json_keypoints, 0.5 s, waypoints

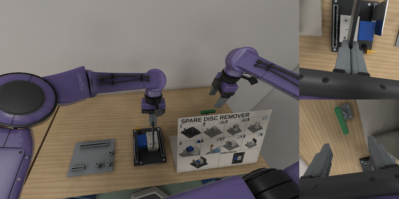R 423 -414 261, 1 1 -100, -97 25 -1, 68. L 405 -105 206, -25 6 -97, 23 97 0, 5. Base. Camera 126 -20 705, 63 -16 -76, -24 -97 0
{"right": {"points": [422.1, -415.3, 381.2, 465.5, -425.0, 261.4, 380.7, -402.7, 261.0]}, "left": {"points": [434.6, -112.7, 322.5, 408.0, -93.1, 206.4, 402.1, -117.8, 206.4]}, "base": [0.0, 0.0, 0.000]}

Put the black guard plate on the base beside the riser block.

{"right": {"points": [421.8, -415.0, 381.5, 465.2, -424.7, 261.7, 380.4, -402.4, 261.2]}, "left": {"points": [429.1, -153.1, 321.9, 400.4, -138.6, 205.9, 397.6, -158.7, 205.9]}, "base": [0.0, 0.0, -0.001]}
